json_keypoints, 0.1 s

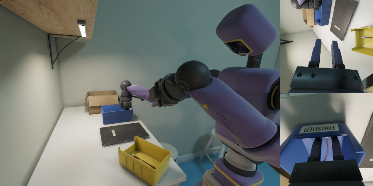R 410 -408 24, -5 1 -100, -4 100 1, 20. L 420 -47 229, 0 -86 -51, 0 51 -86, 21. Camera 608 317 349, -34 -91 -24, -94 35 3
{"right": {"points": [415.6, -409.0, 144.3, 410.8, -427.9, 24.2, 409.2, -388.0, 24.6]}, "left": {"points": [420.8, 56.9, 289.2, 420.3, -36.4, 211.0, 420.3, -57.0, 246.1]}}

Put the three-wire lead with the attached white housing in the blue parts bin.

{"right": {"points": [416.3, -408.5, 144.8, 411.3, -428.0, 24.8, 409.6, -388.1, 25.1]}, "left": {"points": [420.7, 56.9, 289.1, 420.1, -36.4, 210.9, 420.1, -57.0, 246.0]}}
